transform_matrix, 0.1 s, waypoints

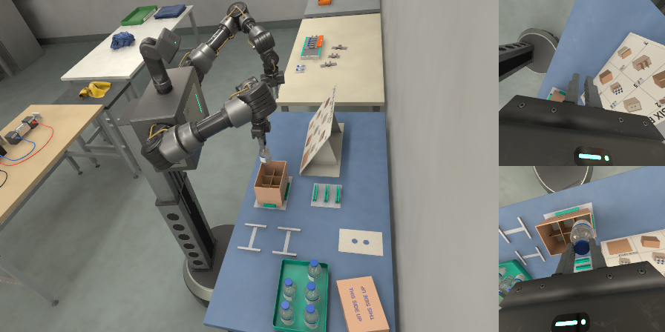R 379 35 260, 0 0 -100, 17 99 0, 27. L 430 350 297, 0 0 -100, 99 13 0, 12. Base. Camera 564 -1090 1222, -17 71 -69, 98 7 -17
right matrix: -0.986 0.170 -0.001 0.379 0.170 0.986 -0.002 0.035 0.001 -0.002 -1.000 0.260; gripper: 0.027
left matrix: -0.130 0.992 -0.002 0.430 0.992 0.130 -0.001 0.350 0.000 -0.002 -1.000 0.297; gripper: 0.012
base: 0.000 0.000 0.000

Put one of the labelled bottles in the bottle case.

right matrix: -0.984 0.179 0.005 0.380 0.179 0.984 -0.003 0.035 -0.005 -0.002 -1.000 0.253; gripper: 0.000
left matrix: -0.121 0.993 0.000 0.431 0.993 0.121 -0.002 0.349 -0.001 0.000 -1.000 0.297
